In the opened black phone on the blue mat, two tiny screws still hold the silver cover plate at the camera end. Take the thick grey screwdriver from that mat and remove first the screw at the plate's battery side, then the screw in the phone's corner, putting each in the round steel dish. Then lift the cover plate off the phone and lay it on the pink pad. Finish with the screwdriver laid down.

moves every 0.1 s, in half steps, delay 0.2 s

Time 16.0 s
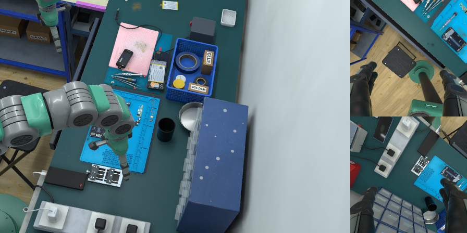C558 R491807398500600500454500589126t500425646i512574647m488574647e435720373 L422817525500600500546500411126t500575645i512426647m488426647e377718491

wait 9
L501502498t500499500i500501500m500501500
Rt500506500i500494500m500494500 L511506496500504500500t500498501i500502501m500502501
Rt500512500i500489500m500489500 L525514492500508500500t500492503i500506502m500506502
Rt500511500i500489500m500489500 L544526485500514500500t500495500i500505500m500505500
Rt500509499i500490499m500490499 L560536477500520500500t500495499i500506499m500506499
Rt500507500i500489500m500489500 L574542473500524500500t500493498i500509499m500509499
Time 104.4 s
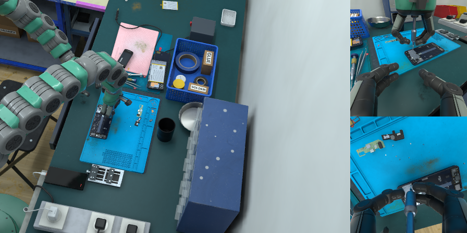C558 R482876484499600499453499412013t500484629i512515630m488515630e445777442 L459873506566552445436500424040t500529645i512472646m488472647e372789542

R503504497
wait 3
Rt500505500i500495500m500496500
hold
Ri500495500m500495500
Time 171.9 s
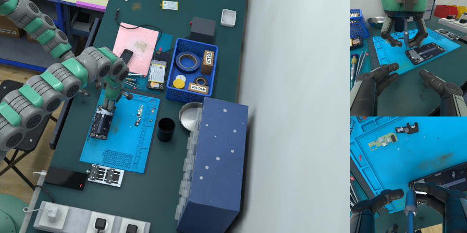C558 R483876491499600501455500411017t500482629i512517630m488516631e445781447 L459873506566552445436500424040t500529645i512472646m488472647e372789542

hold
Rt500502500i500499500m500498500
Rt500505500i500495500m500495500
Rm500495500
Rt500504500i500495500m500495500
Rt500503500i500495500m500495500
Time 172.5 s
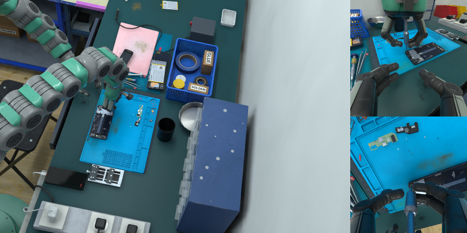C558 R483876491499600501455500411011t500485629i512514630m488514631e445781447 L459873506566552445436500424040t500529645i512472646m488472647e372789542

Rt500503500i500495500m500500499
Rt500503500i500495500m500501499
Rt500499500i500497500m500499499
Rt500500499i500499499m500496499
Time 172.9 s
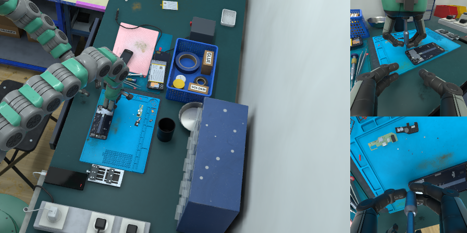C558 R483876491499600500455500411004t500489630i512509631m488511631e445781447 L459873506566551445436500424040t500529645i512472646m488472647e372789542

R498508499t500502498i500499498m500495498
hold
Ri500498498m500496498
Rt500503499
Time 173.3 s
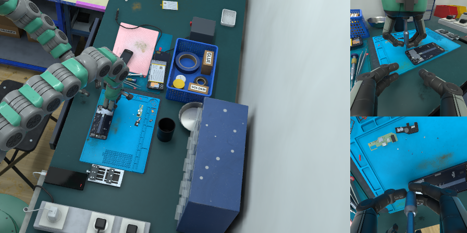C558 R482876491499600500455500411003t500489629i512508631m488510631e445781447 L459873506566552445436500424040t500529645i512472646m488472647e372789542

Ri500498499
hold
R500500500
Ri500497499
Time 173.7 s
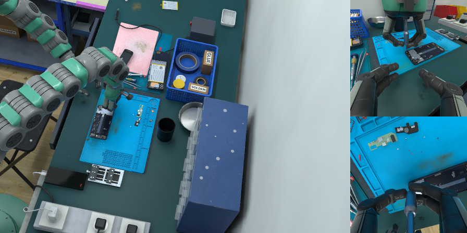C558 R482876491499600500455500411002t500490629i512508630m488510631e445781447 L459873506566552445436500424040t500529645i512472646m488472647e372789542

Rm500496498
R498498499
R498494499
R499494502
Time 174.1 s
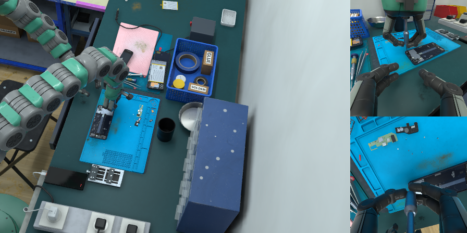C558 R482876491499600500455500411002t500490630i512507631m488510631e445781447 L459873506566552445436500424040t500529645i512472646m488472647e372789542

R499496502
hold
hold
hold
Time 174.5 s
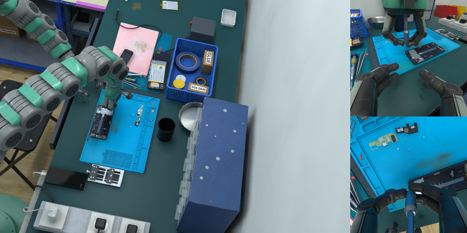C558 R482875491499600500455500411002t500489630i512507631m488510631e444781447 L459873506566552445436500424040t500529645i512472646m488472647e372789542

R499500502
R499502502
hold
R500502500
R500502500
hold
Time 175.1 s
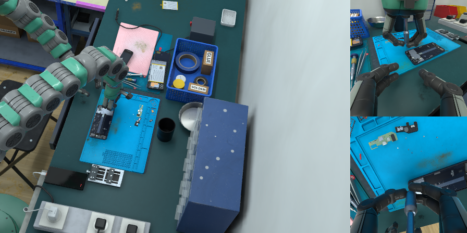C558 R482876491499600500455500411002t500489630i512507631m488510631e444781447 L459873506566552445436500424040t500529645i512472646m488472647e372789542

hold
R500502500
hold
hold
hold
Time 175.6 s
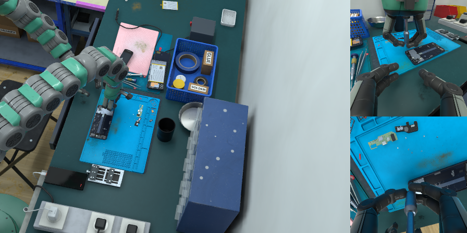C558 R482876491499600500455500411002t500489630i512507631m488510631e444781447 L459873506566551445436500424040t500529645i512472646m488472647e372789542

hold
R500504500
R500506500
R500510500
hold
R500510500
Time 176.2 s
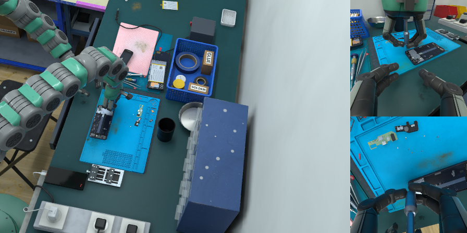C558 R482876491499600500455500411001t500490630i512507631m488509631e444781447 L459873506566551445436500424040t500529645i512472646m488472647e372789542

hold
Rt500503498m500496498
hold
hold
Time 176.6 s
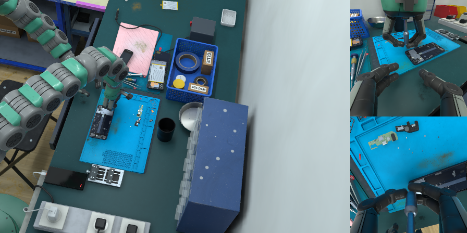C558 R482876491499600500455500411001t500490629i512507631m488509631e444781447 L459873506566552445436500424040t500529645i512472646m488472647e372789542

Rt500500499i500501499m500498499
Rt500496500i500506500m500503500
R498508499t500493501i500509500m500506500
Rt500493501i500509500m500507499
Rt500496500m500506499
Ri500502500m500502500
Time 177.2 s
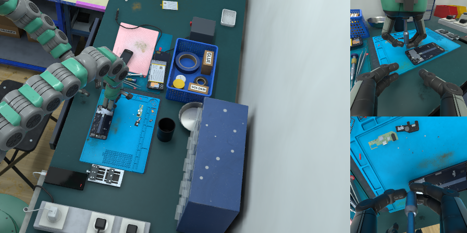C558 R482876491499600501455500411010t500485630i512513631m488513631e444781447 L459873506566552445436500424040t500529645i512472646m488472647e372789542

R500510497
hold
R498510499
hold
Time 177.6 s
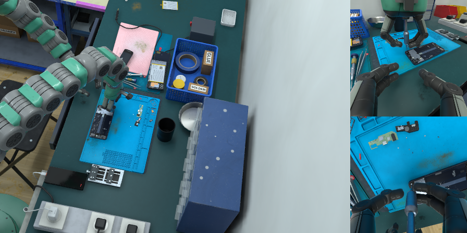C558 R482876491500600501455500411017t500483629i512516631m488517631e444781447 L459873506566552445436500424040t500529645i512472646m488472647e372789542

hold
hold
hold
R500508497
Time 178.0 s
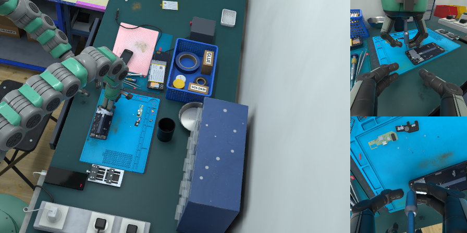C558 R482876491500600501455500411016t500483629i512516631m488516631e444781447 L459873506566552445436500424040t500529645i512472646m488472647e372789542

hold
hold
hold
hold
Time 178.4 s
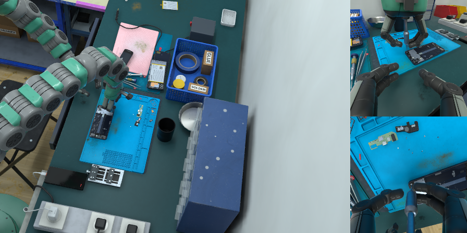C558 R482876491499600500455500411016t500483629i512516631m488516631e444781447 L459873506566551445436500424040t500529645i512472646m488472647e372789542

hold
R498508499
Rt500506500i500495500m500495500
hold
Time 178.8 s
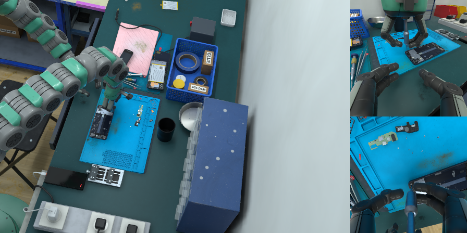C558 R482876491499600500455500411016t500483629i512516631m488516631e444781447 L459873506566551445436500424040t500529645i512472646m488472647e372789542

Ri500495500m500495500
Rt500503500i500495500m500495500
Rt500503500i500495500m500494500
Rt500503500i500495500m500494499
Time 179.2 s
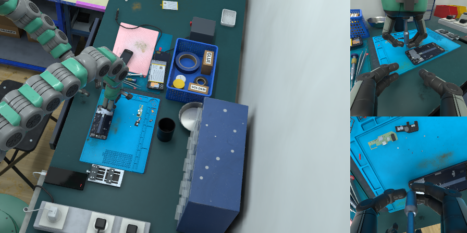C558 R482876491499600500455500411006t500488629i512511631m488512631e444781447 L459873506566552445436500424040t500529645i512472646m488472647e372789542

R498508499500486500500t500498500i500494500m500494499
R496510499500458500500t500500499i500499499m500498498
R496508499500436500500t500502498i500499498m500498498
R496508499500426500500
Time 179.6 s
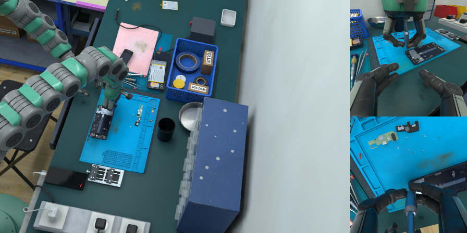C558 R482876491499600500458500409001t500489630i512507631m488508632e444781447 L459873506566551445436500424040t500529645i512472646m488472647e372789542

R496510499500426500500t500504498i500498498m500496498
R496510499500426500500
R497508497500424500500
R497508497502424501500
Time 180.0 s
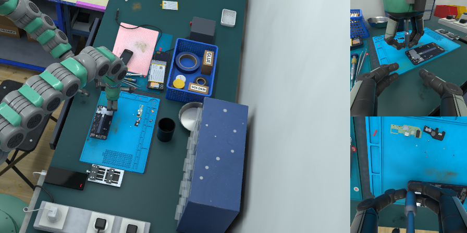C558 R481876491500600500507500400001t500489629i512507630m488508631e444781447 L459873506566552445436500424040t500529645i512472646m488472647e372789543

R497510497502426501500
R498510496502426501500
R498510496500424500500
R498510496500424500500
